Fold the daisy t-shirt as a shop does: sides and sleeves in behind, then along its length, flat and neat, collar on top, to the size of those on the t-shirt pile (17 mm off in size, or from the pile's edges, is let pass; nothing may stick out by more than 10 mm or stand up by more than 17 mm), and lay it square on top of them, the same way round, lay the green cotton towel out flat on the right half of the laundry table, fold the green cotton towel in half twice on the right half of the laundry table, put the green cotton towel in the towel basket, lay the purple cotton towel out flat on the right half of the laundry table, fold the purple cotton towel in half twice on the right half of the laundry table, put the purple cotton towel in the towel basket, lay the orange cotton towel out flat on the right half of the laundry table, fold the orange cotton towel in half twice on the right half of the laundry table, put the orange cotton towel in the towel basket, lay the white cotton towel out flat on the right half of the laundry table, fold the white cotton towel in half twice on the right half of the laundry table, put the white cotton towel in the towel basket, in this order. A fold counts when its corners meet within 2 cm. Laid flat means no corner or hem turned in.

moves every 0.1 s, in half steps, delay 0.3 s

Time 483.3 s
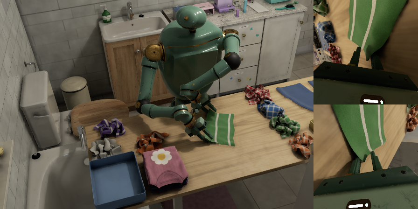C537 R547803561566573481572432487029e459784618 L560803617568573495428568513030e582722624

L499498502
R497500503 L496498501
R493498504501500502500 L492498502501500502500e502508499
R487498506501500504500 L486498502e506514498
R485496504501500504500 L484496502499500504500e499514498
R487494504501500504500 L485496504e500506500
R487492504499500504500 L485494504501500504500
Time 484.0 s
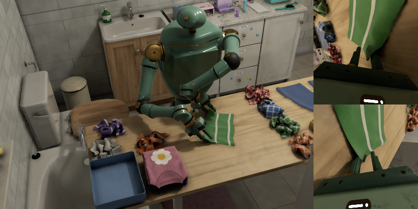C537 R546803562565573481572432487030e458784618 L559803617567574495427567513030e582723624

R483490505500500508500 L481492505502500508500
R481490505503500510500 L479488506501500510500
R483488505503500512500 L483486505501500512500
R485484504501500512500 L487482504501502512500
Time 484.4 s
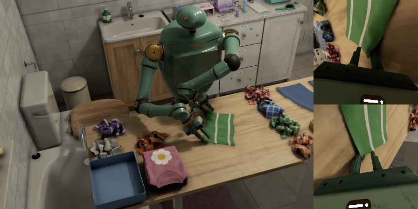C537 R543802562563575481574434486030e456783618 L556802618566575495426566514030e582724624

R486476502504504515500 L492478502502506516500
R488468503509508518500 L500472500502512520500
R492462502512510521500 L510462499501516525500
R492458502513512523500 L516454498501520527500
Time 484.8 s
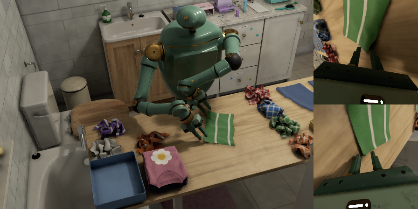C537 R539799563557580482579441485030e454779615 L552799619559581495421559515030e584723623

R493460504513514525500 L519458495501522527500
R491466507513516523500 L521468494503522524500
R494478508513524517500 L525480491503526520500
R496490509513530509500 L524490489504532513500
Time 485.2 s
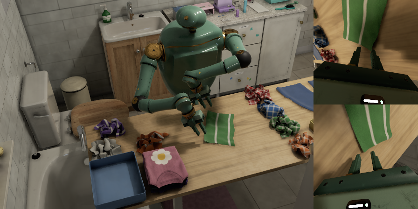C537 R537792564543589485586455475030e456770607 L553791619543590491414544525030e598719623

R500494515512534505500 L527496484505536511500
R499494517510534506500 L532498481505536511500
R500496521510532507500 L535500478505534509500
R498496523510532507500 L536500473503536510500
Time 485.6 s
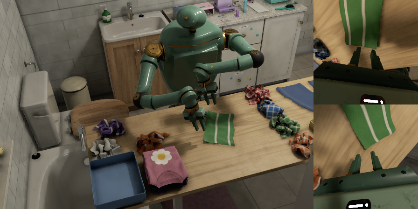C537 R536787565529595488584469456030e459761602 L558787616526595486415530543030e615723626

R498496523510534506500 L538500471503536510500e557554532
R501496525512534505500 L539500470505534511500
R503496524512534505500 L535500469505534511500
R503496524510534506500e510484493 L531498471503536510500
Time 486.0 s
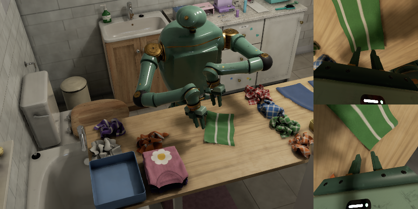C537 R536786569522597489572476435030e459756600 L565786611515598484428522566030e629732631

R503498524510532506500 L527498472503536510500
R506500523510532506500 L523498471503534510500
R509504525511534501500 L518500468504536507500
R509508526508536498500 L513506465505536505500
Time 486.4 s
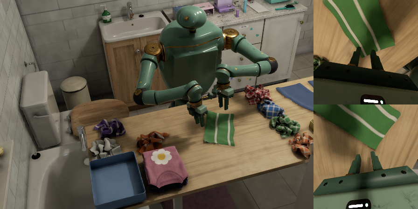C537 R536786574515598491553484417030e460752598 L573786605503599485446514583030e638742638

R512514528508536498500 L511512464505536503500
R518518528508536498500 L512518461505536503500e483534499
R523524529508536498500 L511524464505536505500
R525528530506536498500 L509528466505536505500
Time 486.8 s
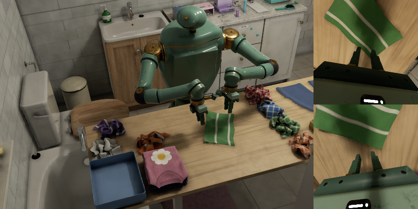C537 R538787579512599494531491405030e462750597 L577787597493599490469508595030e640748641

R529532529505534496500 L507532467503536503500
R528532527507534496500 L509534466503536503500
R525528522506528498500 L507528473503528503500
R516520514504518499500 L503518482501520502500
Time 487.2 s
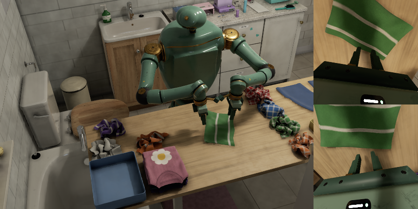C537 R542792585512599496504496400030e465751596 L579792589488599497496502600030e636755640

R508510508502510499500 L502510493
L499502498
L498498501500500500500
L498498501
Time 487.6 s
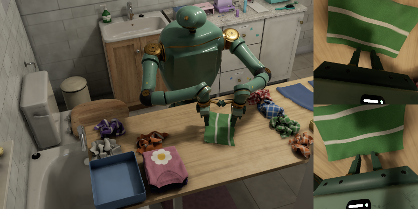C537 R547798589513599497483500401030e469754597 L581798584486599503517500599030e631759639

hold
hold
R501498502500500500522 L501498502500500500522
hold
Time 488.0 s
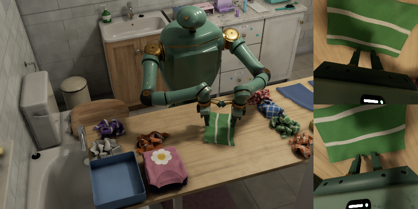C537 R548799590513599498482500402030e469754597 L581798583486599503518500598030e631759639

hold
hold
R499504502 L498504501
R499512504 L498514501
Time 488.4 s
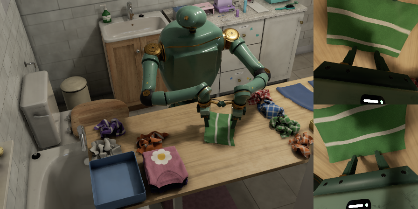C537 R548799590513599498482500402052e469754597 L581798583486599503518500598052e631759639

R500518508e498522507 L499520502
R500522508 L499522502
R500520508 L499518502
R499516504 L498514501
R499514502 L499512502
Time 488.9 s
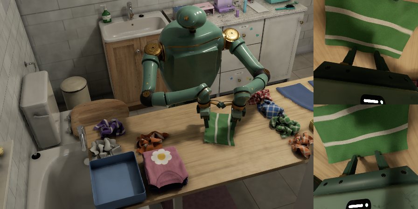C537 R548801591513599498482500402052e469756598 L581801583486599503518499598052e630761639

R501512502 L501512502
R500510500 L502510499
R500508500 L502510499
R498506501 L500508500
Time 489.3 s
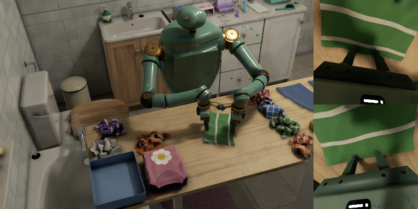C537 R548805592513599498482500402052e469759599 L580805583486599503518499598052e630763640

hold
hold
hold
R499504502500500500496 L501502502499500498496
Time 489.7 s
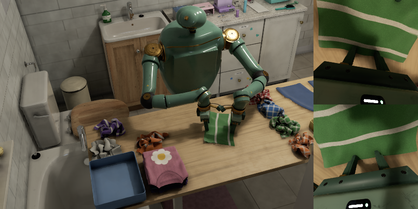C537 R548807591513599498482500402052e469760599 L581807583486599503518500598052e629764640

hold
L501502502500500500496
R500504500500500500496
L500502500500500500496
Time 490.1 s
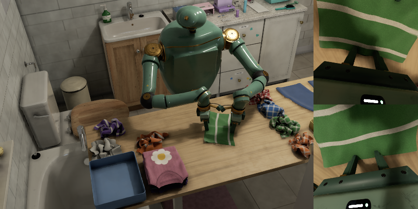C537 R548807592513599497482500402048e469760599 L581807583486599503518500598048e629764640

R500504500500500500496
L500502500500500500496
R498504501500500500496
L501504502500500500496
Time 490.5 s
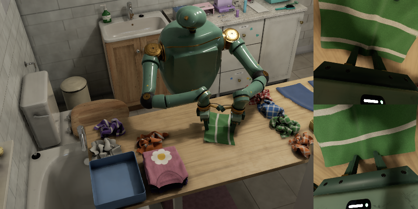C537 R548807592513599497482500402040e469760599 L581807583486599502518500598040e629764640

R500504500500500500496
L501502502500500500496
R500504500500500500496
L500504500500500500496
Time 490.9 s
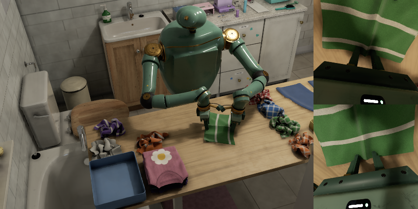C537 R548807592514599497482500402032e469760599 L581807583486599502518500598032e630764640

R498504501500500500496
L500502500502500499497
R500504500500500500497
L501502502500500500500
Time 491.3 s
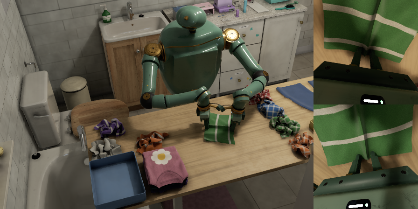C537 R548807592514599497482500402025e469760599 L581807583486599502518500598025e630764640

hold
hold
hold
L500504500500500500505
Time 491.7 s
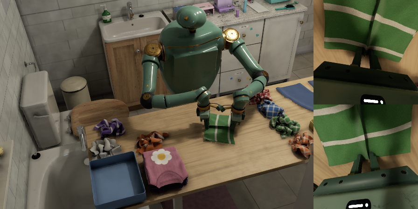C537 R548807592514599497482500402022e469760599 L581807583486599503518500598022e629764640

R498504501500500500505
L501502502500500500497
R500504500500500500497
hold
hold
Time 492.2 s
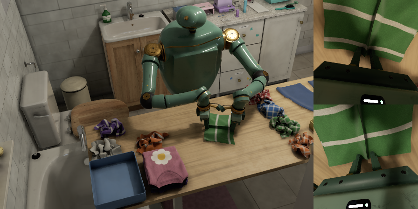C537 R548807592514599497482500402027e469760599 L581807583486599502518500598027e629764640

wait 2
R500504500500500500496 L500502500502500499496
hold
R500504500500500500496 L501502502500500500496
hold
